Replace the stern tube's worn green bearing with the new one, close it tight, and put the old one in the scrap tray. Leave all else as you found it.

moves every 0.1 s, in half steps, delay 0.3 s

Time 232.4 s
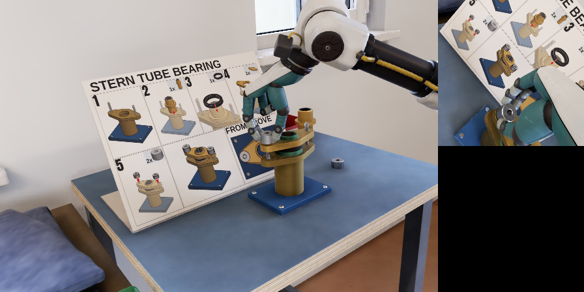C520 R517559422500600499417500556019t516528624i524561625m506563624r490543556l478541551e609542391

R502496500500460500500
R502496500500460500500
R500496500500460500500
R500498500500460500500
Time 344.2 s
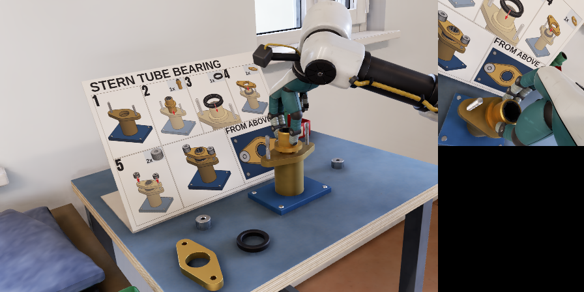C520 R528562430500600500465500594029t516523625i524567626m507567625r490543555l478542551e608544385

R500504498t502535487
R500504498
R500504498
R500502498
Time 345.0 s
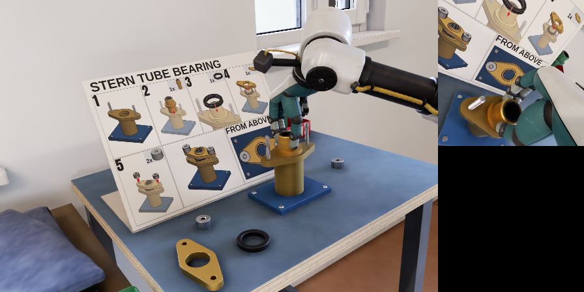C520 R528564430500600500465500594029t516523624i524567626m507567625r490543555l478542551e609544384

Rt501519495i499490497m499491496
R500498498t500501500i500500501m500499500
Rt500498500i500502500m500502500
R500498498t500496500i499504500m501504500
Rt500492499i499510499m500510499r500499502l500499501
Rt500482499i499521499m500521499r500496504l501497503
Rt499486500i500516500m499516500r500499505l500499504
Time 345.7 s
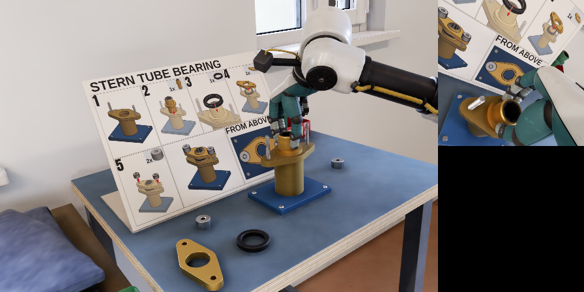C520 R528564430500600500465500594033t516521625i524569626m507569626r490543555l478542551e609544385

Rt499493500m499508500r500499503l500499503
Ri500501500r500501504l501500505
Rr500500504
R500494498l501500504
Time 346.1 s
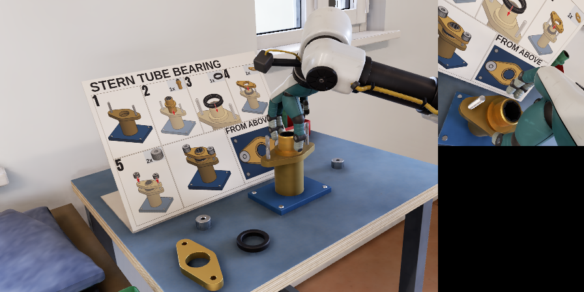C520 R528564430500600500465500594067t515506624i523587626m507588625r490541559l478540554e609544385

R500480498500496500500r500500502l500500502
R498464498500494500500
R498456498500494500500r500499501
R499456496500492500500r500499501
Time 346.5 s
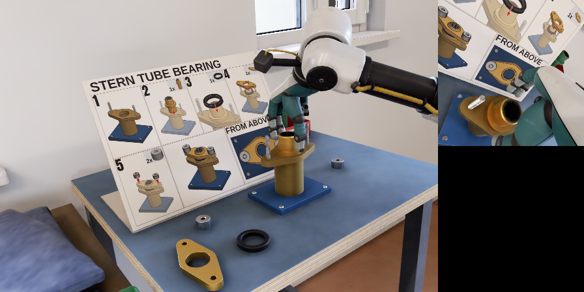C520 R528564430500600500465500594069t515505624i523588626m506589625r490541564l479539559e609544385

R493456493500482500500
R490460488500474500500
R486470484500468500500
R487482480500464500500
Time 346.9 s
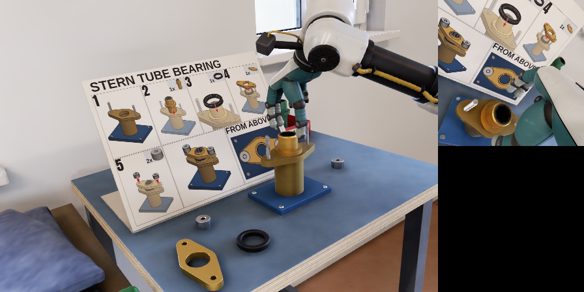C520 R528557430500600500461500592069t515505624i523588626m506589625r490540566l479539560e608543388

R485490478500462500500
R485492476500460500500
R483494475500462500500
R483496475500462500500
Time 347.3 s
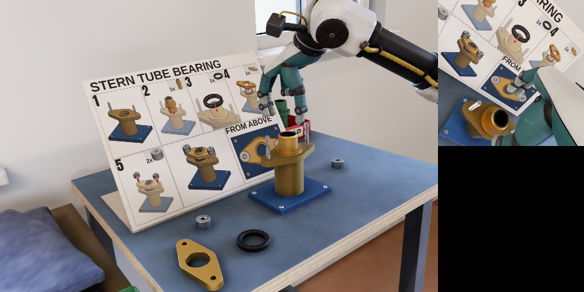C520 R526551427500600500442500581069t515505624i523588626m506589625r490540566l479539560e609541392

R482498475500462502500
R482498473500462502500
R482500469500462500500
R481502467500462500500
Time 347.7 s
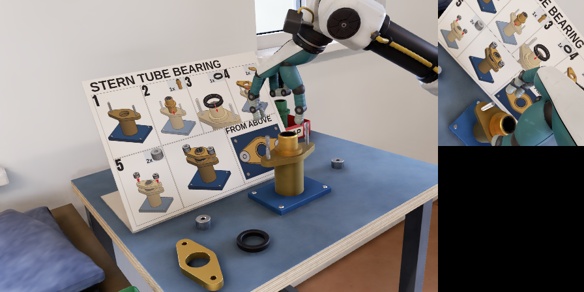C520 R523550422501600500421500562069t515505624i523588626m506589625r490540566l479539560e611540395

R479504463500462500500
R478504458500462500500
R478506456498462500500
R478508456498462502500
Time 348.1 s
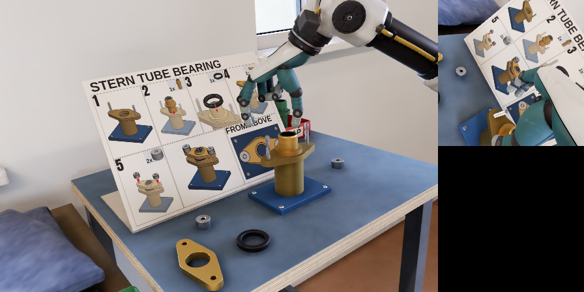C520 R519551417500600501407500538069t515505624i523588626m506589625r490540566l479539560e611539397

R478510456500462502500
R478510456500462500500
R479510454500462500500
R479514454500462500500
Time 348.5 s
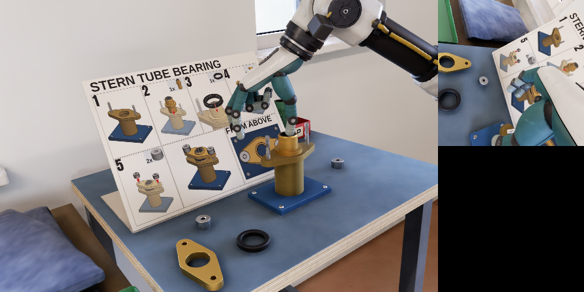C520 R515553408500600500401500511069t515505624i523588626m506589625r490540566l479539560e608541393

R481524453500464500500
R484536455500466500500
R486548459498472500500
R489556468500480500500
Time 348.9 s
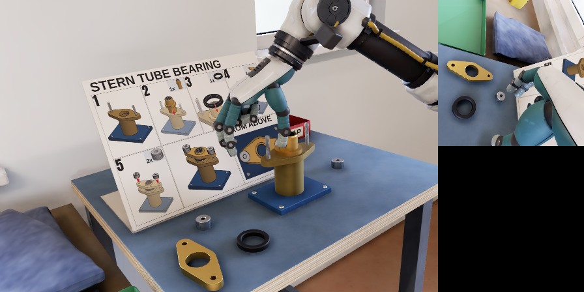C520 R510556399500600501401500483069t515505624i523588626m506589625r490540566l479539560e602543387

R493558477500488500500
R496558485500494500500
R499556492
R501554496
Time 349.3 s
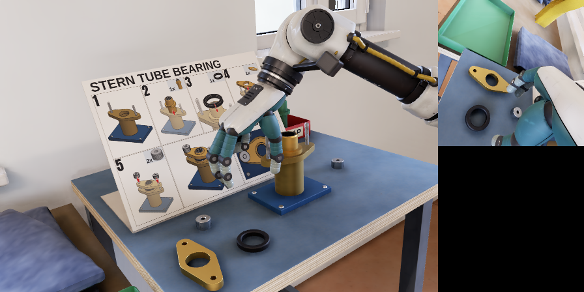C520 R507564392500600500407500464069t515505624i523588626m506589625r490540566l479539560e599544379

R503556496
R503554494
R501542496
R500532498
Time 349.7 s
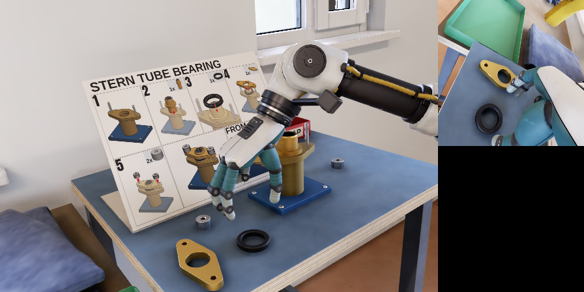C520 R507578390500600500408500461069t515505624i523588626m506589625r490540566l479539560e601545376

R500522500
R500516498
R498512498
R498510498
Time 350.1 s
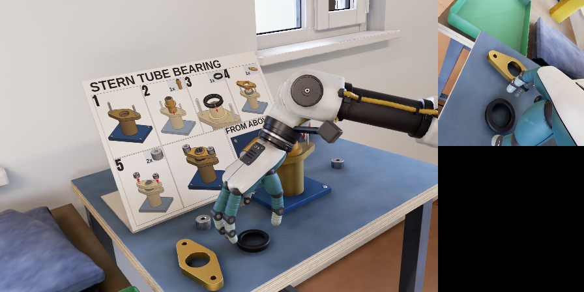C520 R507587389500600500408500461069t515505624i523588626m506589625r490540566l479539560e602545374

R498506500
hold
hold
hold
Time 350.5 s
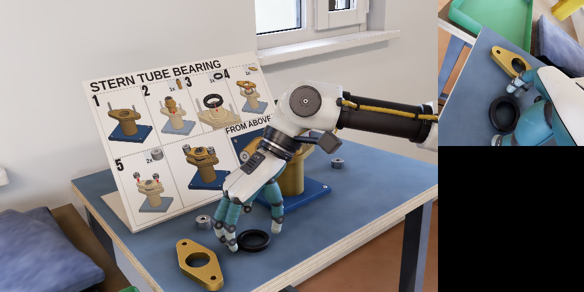C520 R507591389500600500408500461069t515505624i523588626m506589625r490540566l479539560e602545373

hold
R500498498t500504500i500497500m500497500
R498500498t501510500m500496500r500500499l500500499
Rt500503500m500497500r500500501l500499500
Rt501513499i500494499m500493499r500500499l500500499
R500498498t500497500i501500500m501500500r500500501l501500500
Ri500501500m500502500
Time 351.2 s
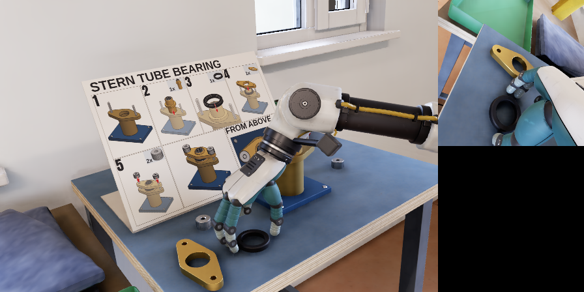C520 R507592390500600500408500461062t515509624i523586626m506586625r490540566l479539559e602545374

Rt499493500i500503500l500500501
Rt500505500i500495500m500495500
Rt500506500i500495500m500495500
Rt500506500i500495500m500495500
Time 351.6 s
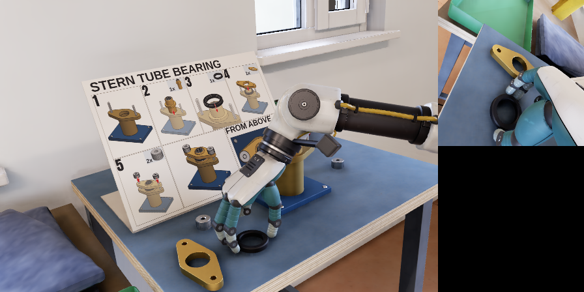C520 R507592389500600500408500461059t515511624i524584625m506584625r490540566l479539559e602545373

Rt500499500i500495500m500499500
Rt500499500i500499500m500501500
Rt500505500i500499500m500498500r500500499l500500499
Rt501512499i499497499m500496499r500500497l501500497
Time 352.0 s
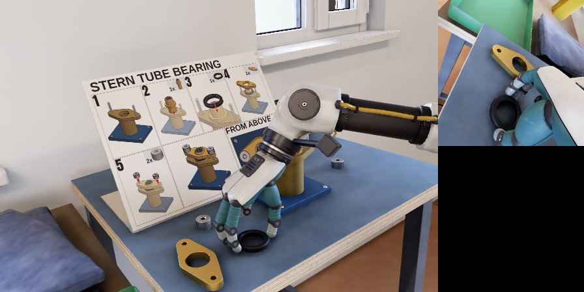C520 R507592389500600500408500461053t515513624i524581625m506581625r490540566l478539560e602545373

Rt501515498i499495499m500494499
Rt501513499i499494500m500494499r500500497l501501497
Rt500513499i500493500m500493499r500500497
Rr500500497l500500498
Rt500513498r500500497l500500498
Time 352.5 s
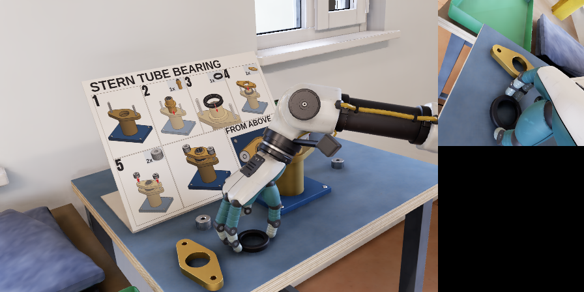C520 R507592390500600500408500461050t515515624i524580625m506580625r490540564l479539557e602545373

hold
Ri499493499m500493499r500501497l500501498
hold
hold
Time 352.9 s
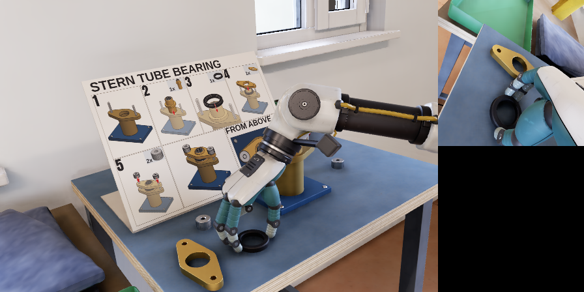C520 R507592389500600500408500461050t515515624i524579626m506580625r490540560l479540554e602545373

Rr499501498l500501498
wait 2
R500492500r500502499
R502486500
R500482500
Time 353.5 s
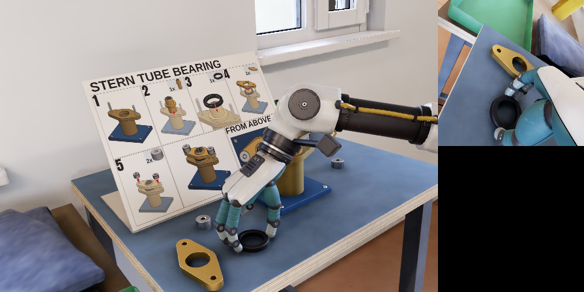C520 R507592389500600500408500461050t515515624i524579625m506580625r490542556l478542551e602545373

R500484498
R500482498
R500482498
R500484498
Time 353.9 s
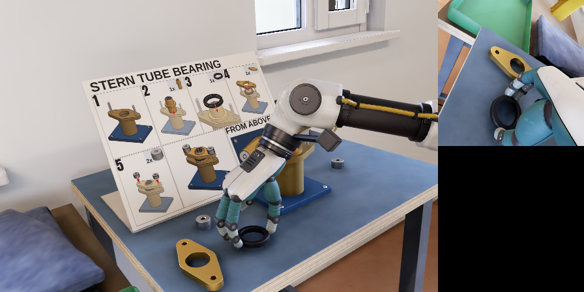C520 R507590390500600500408500461050t515515624i524579625m506580625r490543556l478542551e602545374

R500484498
hold
Rt502513499
hold
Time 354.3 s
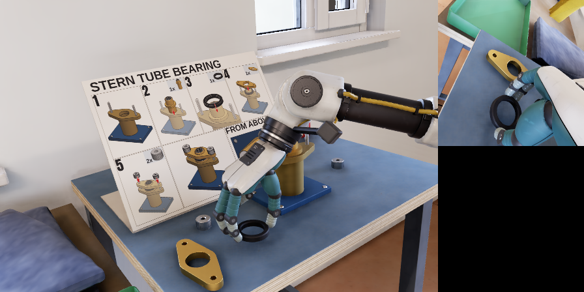C520 R507587390500600500408500461050t515515624i524579625m506580625r490543556l478542551e602545374

hold
R500470500
R500440500
R500426500
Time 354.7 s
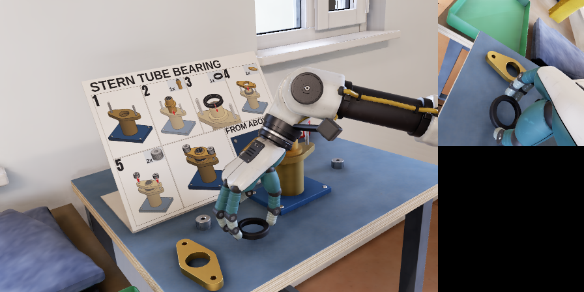C520 R507586390500600500408500461050t516514625i524579625m506580625r490543556l478542551e602545374

R502426500
R505430507500504500500
R508430515500510500500
R509434524500518500500t500514498
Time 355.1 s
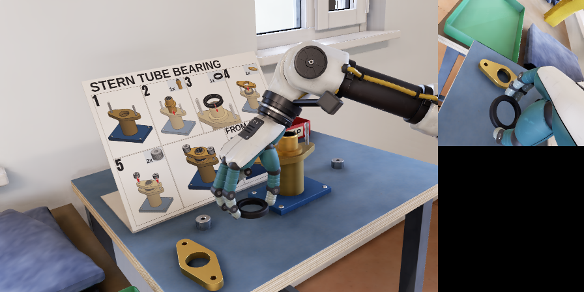C520 R507575390500600500408500461050t516514625i524579625m506580625r490543556l478542551e601545376

R510438530500522500500
R513444536500526500500
R516446541500530500500
R520462543500534500500
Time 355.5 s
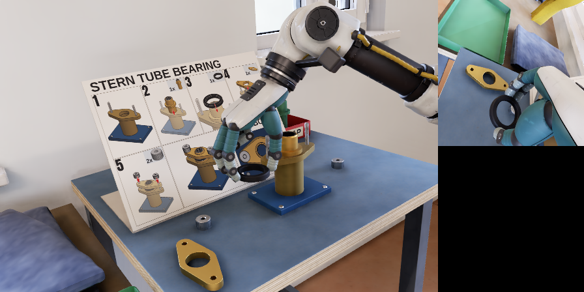C520 R508561394499600500405500469050t516514625i524579625m506580625r490543556l478542551e600544381

R524476544500536498500
R526488544500536498500
R526492544500538500500
R526496544500538500500
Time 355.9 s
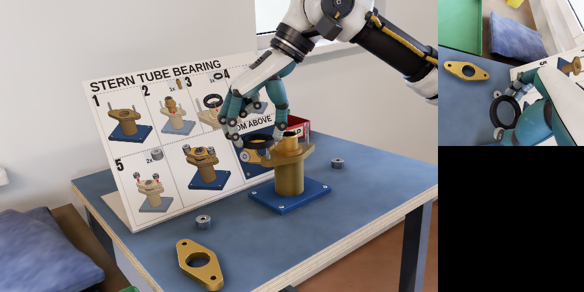C520 R512552403500600500400500492050t516514625i524579625m506580625r490543556l478542551e604541391

R526496544500536500500
R526496544502536500500
R526496544502538500500
R526496542500538500500
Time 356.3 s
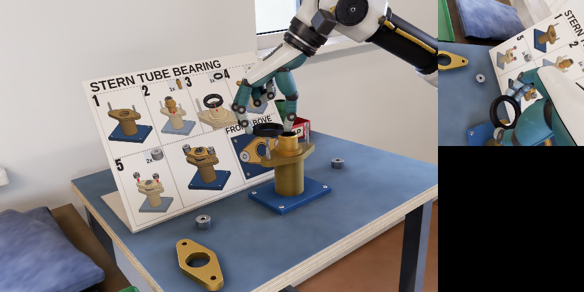C520 R517551412500600500401500516050t516514625i524579625m506580625r490543556l478542551e612538400

R524496540500536500500
R523500534500534498500
R522506528500530498500
R517510521502524500500
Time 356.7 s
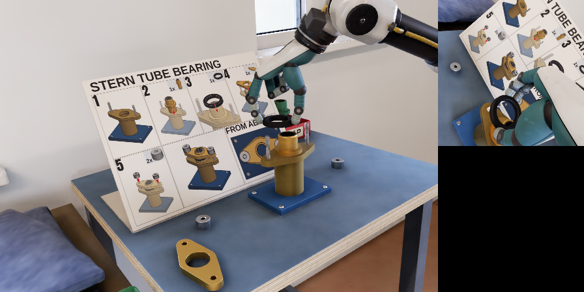C520 R523550422500600500409500541050t516514625i524579625m506580625r490543556l478542551e619533408

R512512514502516500500
R507514507500510498500
R502512502
R500512498
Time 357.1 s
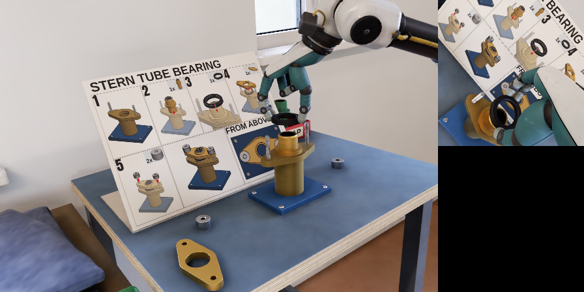C520 R528552429500600500421499561050t516514625i524579625m506580625r490543556l478542551e623530411

R498512498
R498512498
R498510498
hold
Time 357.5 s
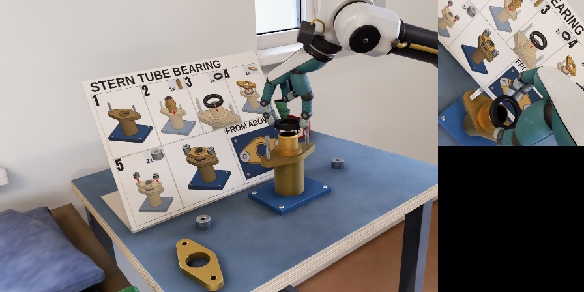C520 R529555430501600500423500564050t516514625i524579625m506580625r490543556l478542551e624531410

hold
R498498498
hold
hold
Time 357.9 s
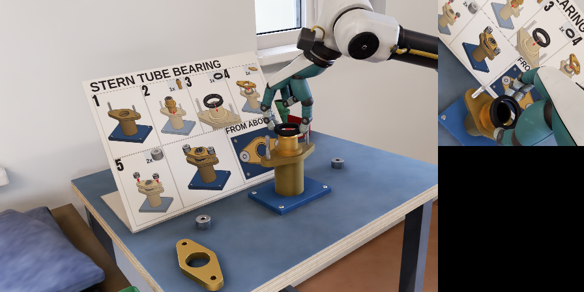C520 R529557430500600500423500564050t516514625i524579625m506580625r490543556l478542551e625532408

hold
hold
hold
R496498497
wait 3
R500500498
R500502498
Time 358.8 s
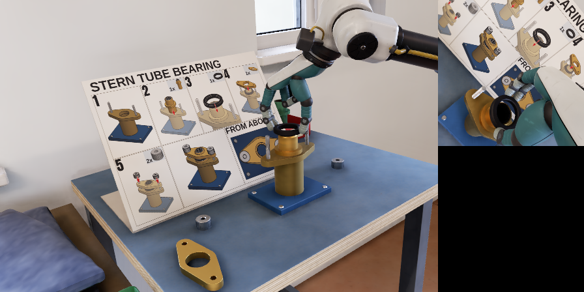C520 R528557430500600500423500564050t516514625i524579625m506580625r490543556l478542551e624532407

R498506498t499514498
R497506495
R497506495
R496504497
R498506498
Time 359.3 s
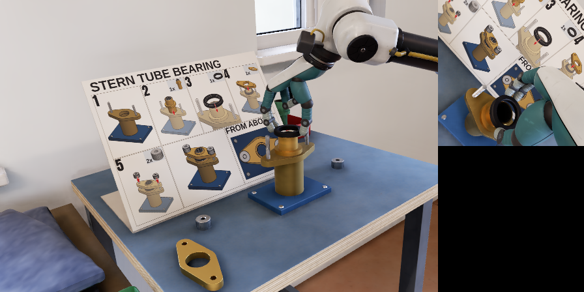C520 R529559430501600500423500564050t515515625i524579625m506580625r490543556l478542551e624532407

R498506498
R498506498
R498504500t502514498i499494500
R500504500
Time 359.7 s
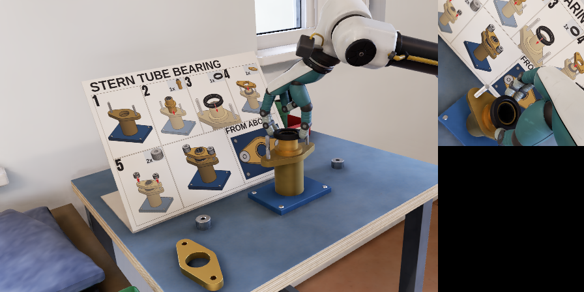C520 R528560429500600500423500563050t514514625i524579625m506580625r490543556l478542551e624533405

R500504498
hold
R498500498
hold
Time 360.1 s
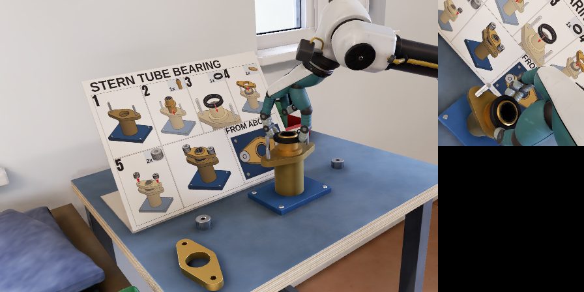C520 R528562430501600500423500564050t515515624i524579626m506580625r490543556l478542551e624534404

hold
R498500498
R498502498
R498506498
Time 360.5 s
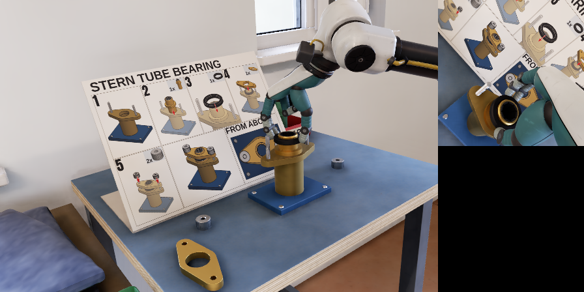C520 R528562430501600500423500564050t515515624i524579626m506580625r490543556l478542551e624534404

R499506496
R499506496
R498504498
R500504498
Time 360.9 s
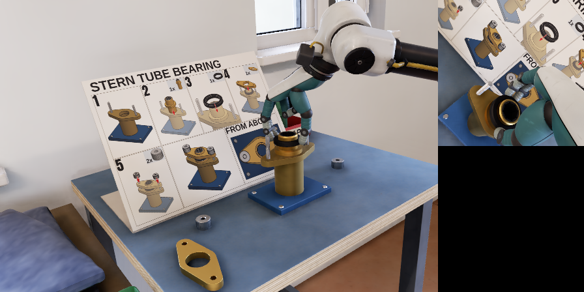C520 R528563430500600500423500563050t515515624i524579626m506580625r490543556l478542551e624534403

R500506498
R498506498
R498504498
R498502498
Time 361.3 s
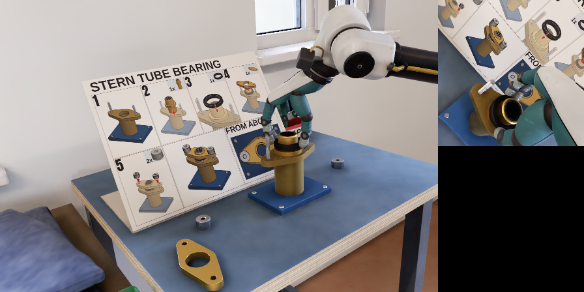C520 R528565429501600500423500563050t515515624i524579626m506580625r490543556l478542551e624535402

R498504498
R498506498
hold
hold
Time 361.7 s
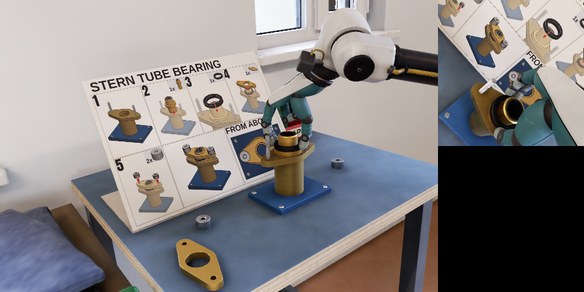C520 R528566429500600500423500563050t515515624i524579626m506580625r490543556l478542551e625535401

R500502500t500507500i500497500m500497500
R500500498t500500501i500500501m500499500
R498500498t500498500i500502500m500502500
R498500498t500496500i500504500m500504500
Rt500490499i500510499m500511500r500499502l500499501
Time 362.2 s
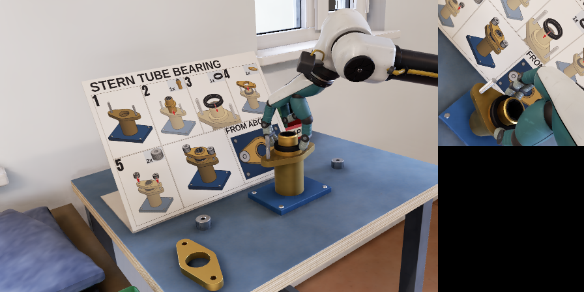C520 R528566429500600500423500563050t515514624i524579626m506580625r490543556l478542551e625535401

Rm500509500r500496503l501497503
Rm500505500r500499505l501498505
Rt500498500r500499504l500499503
R498494498r500501505l500500502
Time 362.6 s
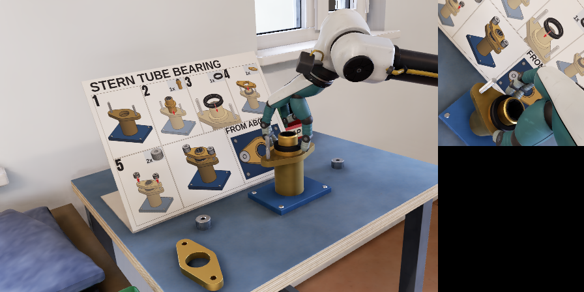C520 R528566430501600500423500564061t515509625i524585626m506586625r490543556l478541551e625535401

R498480498l500500502
R498464500500498500500r500500502
R498456500r500500502l501500502
R498456498500496500500
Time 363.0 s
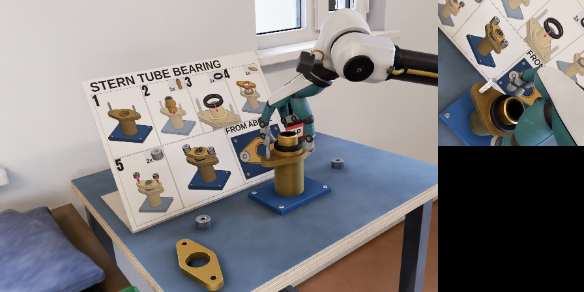C520 R528566429501600500423500564072t515503624i524590625m506591625r490541562l478539556e625535401

R495456493500492500500r500500501l500500502
R490454486500486500500r500499501
R478462474500476500500l500500501
R467476465500466500500
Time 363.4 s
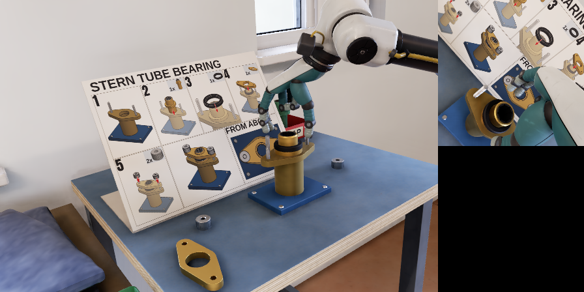C520 R528558430500600500422500562072t515503624i524590625m506591625r490541565l479539558e625532407

R462486458500462500500
R462492458500462500500
R460496458500462500500
R458496455500462500500
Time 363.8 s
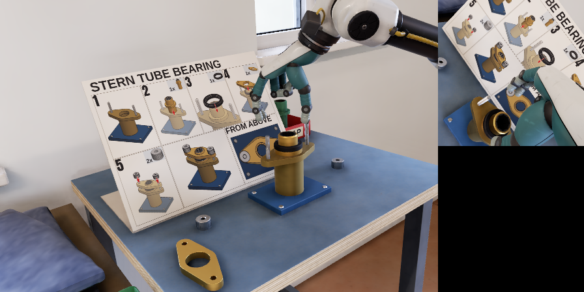C520 R525551425500600500413500549072t515503624i524590625m506591625r490540566l478539559e621531410

R455500451500462500500
R450506444500464502500
R450510444500466500500
R452512444500468500500
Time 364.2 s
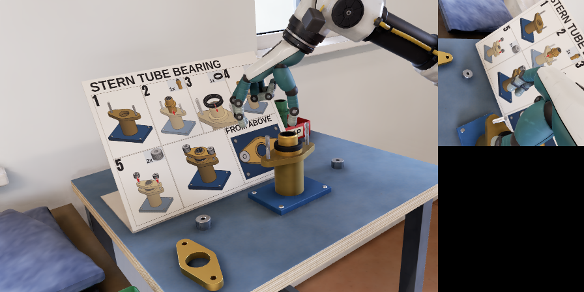C520 R516550417500600500403500523072t515503624i524590625m506591625r490540566l478539559e611536403

R453514447500468500500
R453516447500468500500
R451514448500470500500
R451514448500470502500
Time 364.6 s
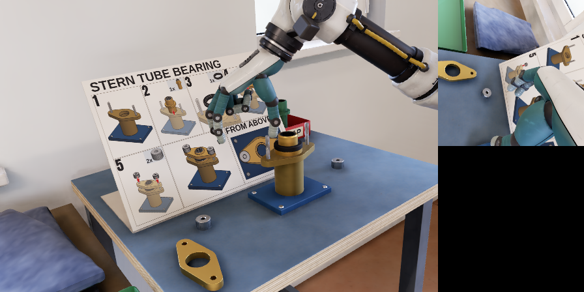C520 R506552406500600500400500498072t515503624i524590625m506591625r490540566l478539559e597541389

R451514448500470502500
R451518446500470500500
R457526447500476500500
R467534449500482500500
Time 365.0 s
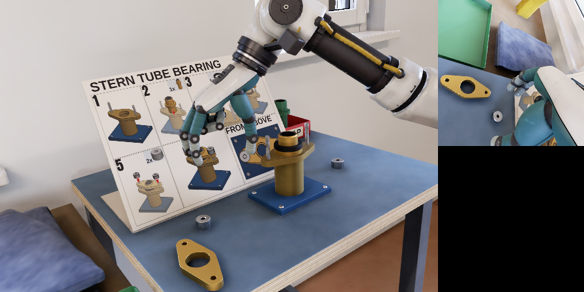C520 R496556395500600500403500475072t515503624i524590625m506591625r490540566l478539559e586542378

R477544452500486502500
R482550457500490502500
R487556468500494500500
R489556478500496500500
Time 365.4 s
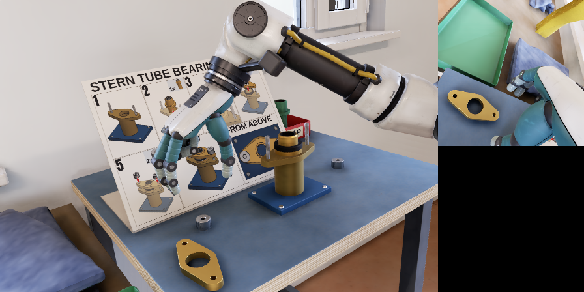C520 R488561386500600500409500459072t515503624i524590625m506591625r490540566l478539559e577540369

R494554489
R501552496
R502552498
R502548498
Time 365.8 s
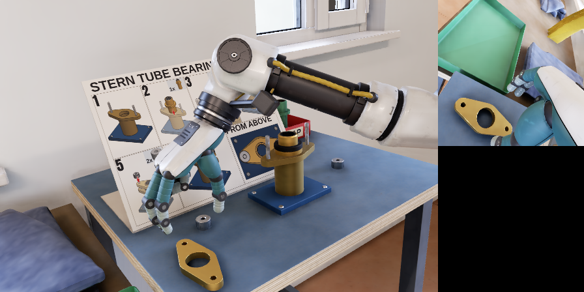C520 R483574378500600500412500453072t515503624i524590625m506591625r490540566l478539559e576540364

R503536496
R503524496
R503514496
R502510498
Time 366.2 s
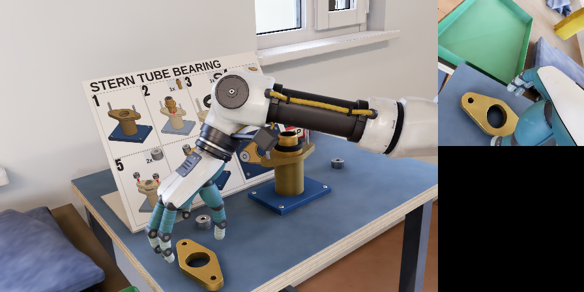C520 R483585378500600500412500453072t515503624i524590625m506591625r490540566l478539559e577540364

R502510498
R502510498
R500504498
hold
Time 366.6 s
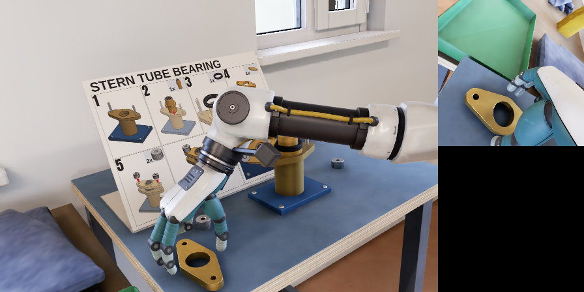C520 R483589377500600500412500453072t515503624i524590625m506591625r490540566l478539559e578540364

hold
hold
hold
hold
R503496496
